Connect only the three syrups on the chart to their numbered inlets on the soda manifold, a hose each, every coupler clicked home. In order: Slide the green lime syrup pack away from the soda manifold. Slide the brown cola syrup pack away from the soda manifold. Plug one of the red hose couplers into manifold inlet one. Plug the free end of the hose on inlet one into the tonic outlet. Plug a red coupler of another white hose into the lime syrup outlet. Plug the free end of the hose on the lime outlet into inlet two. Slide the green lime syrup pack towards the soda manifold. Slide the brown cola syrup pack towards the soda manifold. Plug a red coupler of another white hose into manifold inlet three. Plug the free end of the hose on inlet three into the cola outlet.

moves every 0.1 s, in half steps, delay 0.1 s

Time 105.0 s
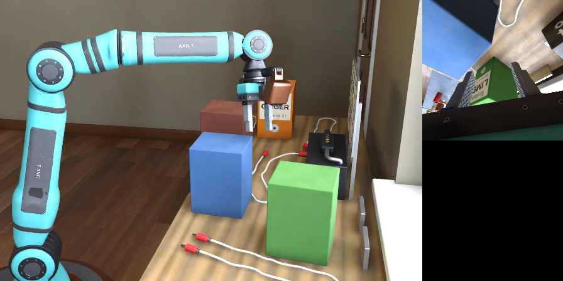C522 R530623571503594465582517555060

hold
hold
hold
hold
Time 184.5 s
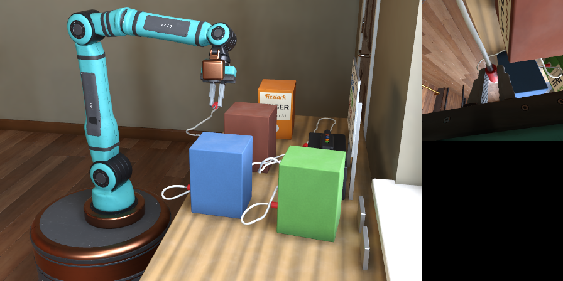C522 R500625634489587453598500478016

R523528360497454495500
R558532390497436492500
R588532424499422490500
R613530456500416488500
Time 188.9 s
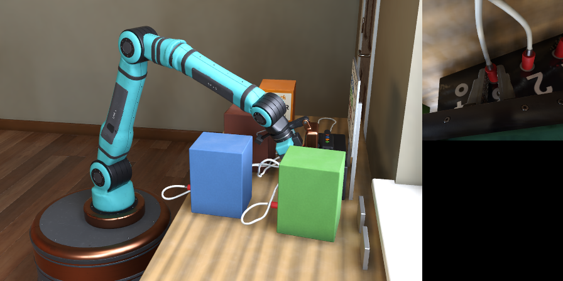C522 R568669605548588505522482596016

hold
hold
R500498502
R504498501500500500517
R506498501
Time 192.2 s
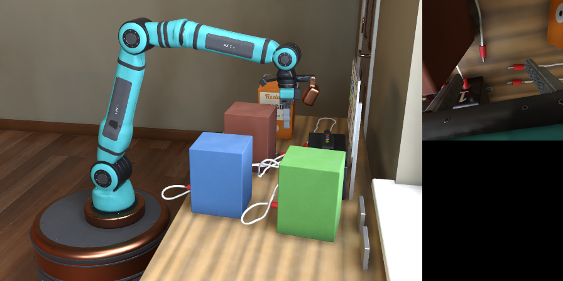C522 R564649661502600500518500598103

R497582505
R496558503
hold
R498508502
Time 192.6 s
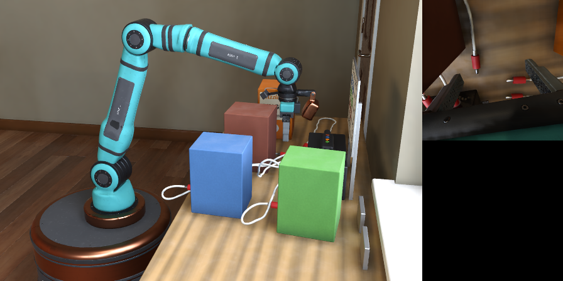C522 R564663663500600500518500598103

hold
hold
R498532500498500500500
R498564498
R496578499
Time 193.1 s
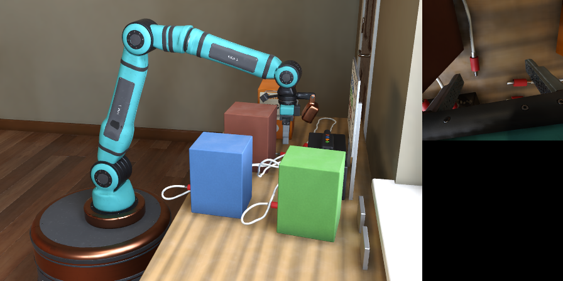C522 R564665664500600500518500598103

R498566500
R496542501
R496526501
R498512500
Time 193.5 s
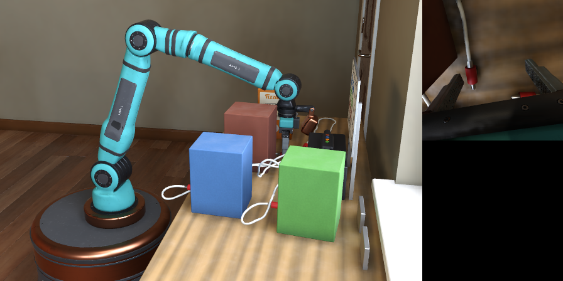C522 R564677663500600500518500598103

R498504502500500500475
R499498504
R500496508500500500460
R498496513500500500475
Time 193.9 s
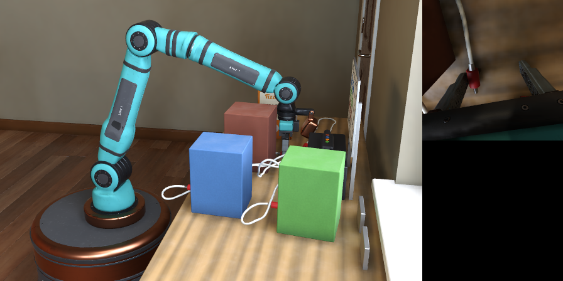C522 R564679663500600500518500598078

R499496514500500500471
R497496519
R498496521
R499496525499498496500
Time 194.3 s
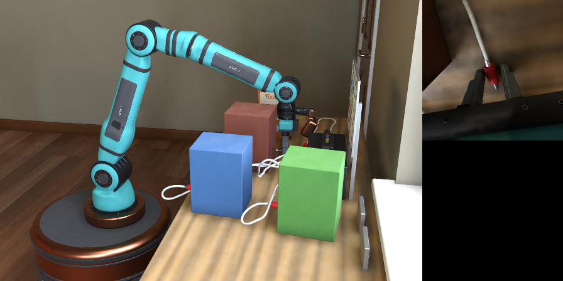C522 R564679665500600500518500598028

R497496527499498492500
R497496529497498484500
R497496529496500478500
R499496527495500472500
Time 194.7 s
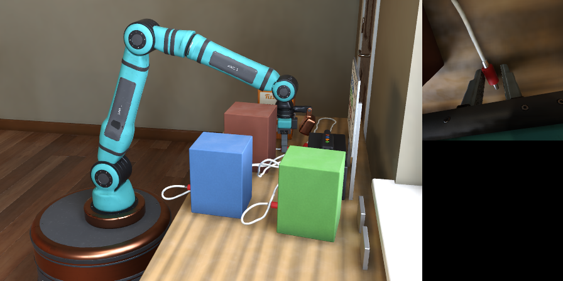C522 R564678669503600499518500598028

R498494523494498468500
R499494516493498463500
R500492510492498457500
R501494504492500453500
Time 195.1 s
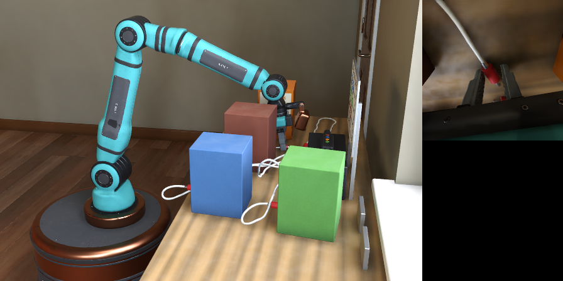C522 R564678673520598496517500599028

R500492502492500451500
R500494500492500451500
R500494500492500451500
R500494500492500451500
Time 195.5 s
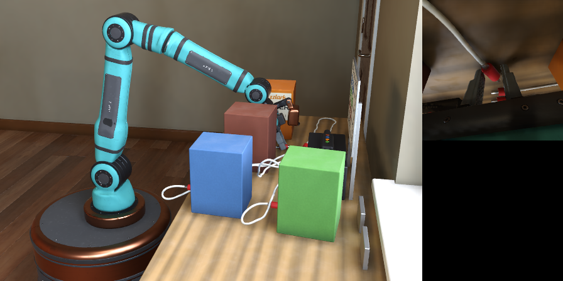C522 R565677673545589492517500599028

R500494500492500453500
R500494500493500459500
R500496500494500465500
R500498500495500472500
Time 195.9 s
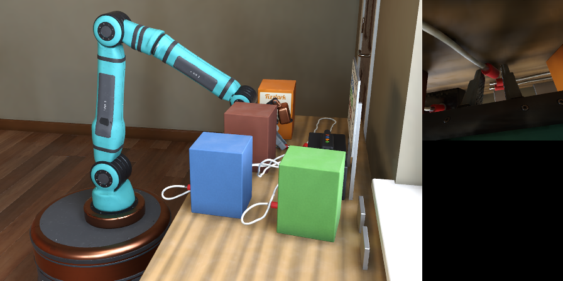C522 R565677673566574489517500599028

R498498498497502480500
hold
hold
hold
